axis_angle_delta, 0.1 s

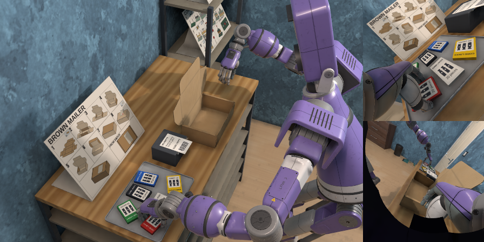R 474 -295 962, 1 6 -100, 14 99 7, 34, tips 15 22 124, 21 71 125, 4 71 125, -13 72 122. L 487 446 839, 0 0 -100, -97 24 0, 54, tips 15 -11 124, 21 -81 125, 4 -80 125, -12 -82 122. Base. Camera 66 1130 2067, 30 -66 -68, -91 -41 0

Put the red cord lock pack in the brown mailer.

right position: 0.0 0.0 0.0; rotation: -0.68 0.25 0.69 0.1; gripper: 3.4; thumb: 0.0 0.0 0.0; index: 0.0 -0.1 0.0; middle: 0.0 0.0 0.0; ring: 0.0 0.0 0.0
left position: 0.0 0.0 0.0; gripper: 3.9; thumb: 0.0 -0.1 0.0; index: 0.0 0.1 0.0; middle: 0.1 0.0 0.0; ring: 0.0 0.6 0.0
